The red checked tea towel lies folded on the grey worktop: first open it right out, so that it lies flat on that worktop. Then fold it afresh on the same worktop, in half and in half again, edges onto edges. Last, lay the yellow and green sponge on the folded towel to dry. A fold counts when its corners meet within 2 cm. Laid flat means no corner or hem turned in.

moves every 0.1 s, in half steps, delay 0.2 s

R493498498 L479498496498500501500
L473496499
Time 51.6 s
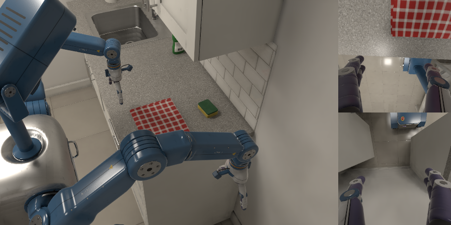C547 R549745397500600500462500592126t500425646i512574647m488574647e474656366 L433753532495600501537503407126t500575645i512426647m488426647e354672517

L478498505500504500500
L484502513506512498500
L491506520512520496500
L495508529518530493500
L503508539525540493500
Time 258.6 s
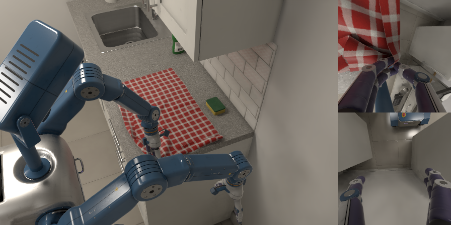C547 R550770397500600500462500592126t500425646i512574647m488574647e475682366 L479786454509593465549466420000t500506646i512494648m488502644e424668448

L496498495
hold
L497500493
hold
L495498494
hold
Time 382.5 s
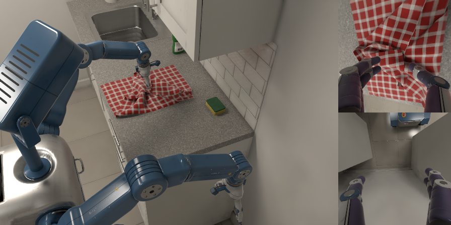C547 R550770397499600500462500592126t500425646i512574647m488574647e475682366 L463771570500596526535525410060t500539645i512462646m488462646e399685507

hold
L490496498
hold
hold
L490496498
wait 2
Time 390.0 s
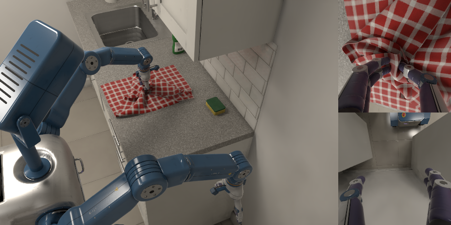C547 R550770397500600500462500592126t500425646i512574647m488574647e475682366 L460784577494597523538524411016t500516646i512483646m488484646e405695510

Lt500492496i500507498m500506498
Lt500486494i500511496m500511496
Lt500486494i500511496m500511496
hold
Li500506499m500506499
Lt500494498m500506498
Li500506498
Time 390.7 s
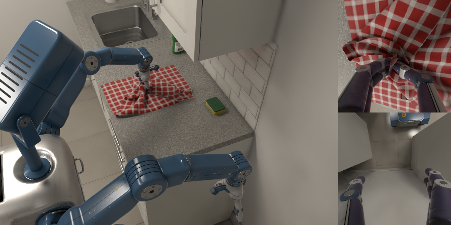C547 R550770397500600500462500592126t500425646i512574647m488574647e475682366 L460784577494597523538524411000t500505641i512492644m488493644e405695510

Lt500493498i500506498m500507498
Lt500493497i500507497
L487494497
L486490496t500492496m500508497
L483484495500496500500
L482478497502494499500m500508497
L481474495502494499500
L481472495500494500500i500508497
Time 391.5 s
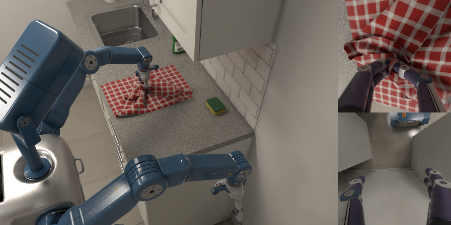C547 R550770397499600500462500592126t500425646i512574647m488574647e475682366 L459782577494597523539524411000t500505642i512492644m488493645e403693510

L481474495500494500500
L483478498
L485486497
hold
hold
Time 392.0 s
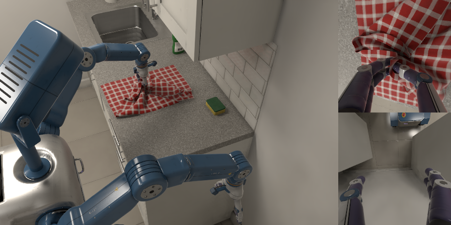C547 R550770397499600500462500592126t500425646i512574647m488574647e475682366 L457777576494597523542524412000t500505642i512492645m488493645e400691510

hold
L485490497500492500500
L479482496502488499500
L472472494500484497500
L467466494500480497500
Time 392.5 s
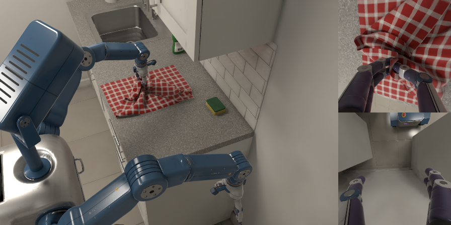C547 R550770397499600500462500592126t500425646i512574647m488574647e475682366 L456775576494597523546524414000t500505642i512492645m488493645e399690510

L463462496502476496500
L462466497503476497500
L462468497502476499500
L462470497500476497500
L462474500500476497500
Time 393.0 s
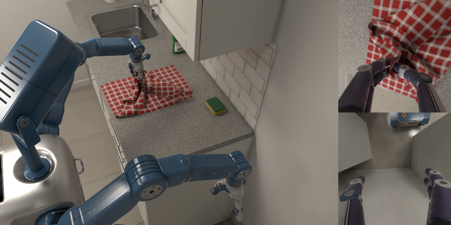C547 R550770397499600500462500592126t500425646i512574647m488574647e475682366 L450767576493597523561523424000t500505642i512492645m488493645e391686510

L460476501500476497500
L460478501502476499500
L460482499502476499500
L462488500502476499500
L460490501500476497500
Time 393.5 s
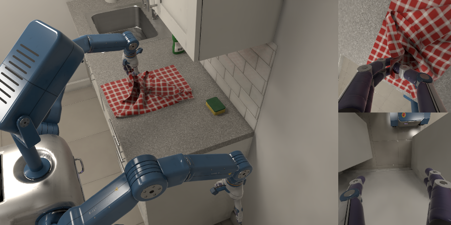C547 R550770397499600500462500592126t500425646i512574647m488574647e475682366 L443762577491597523576521438000t500505642i512492644m488493645e383684511

L458492503500476497500
L456492502502476499500
L456492502502476499500
L455492505500476500500t500491496
L454492506500476500500
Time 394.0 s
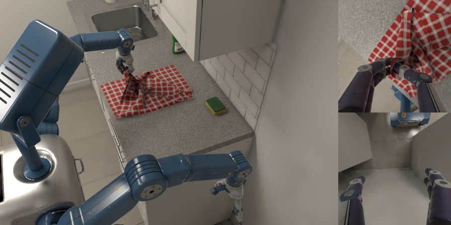C547 R550770397499600500462500592126t500425646i512574647m488574647e475682366 L435760578490597522587519455000t500505642i512492644m488493645e376685513

L454494506502476499500
L454494506502476499500m500509496
L452494508502476499500
L451496509501476502500
L451496509501476502500i500508497
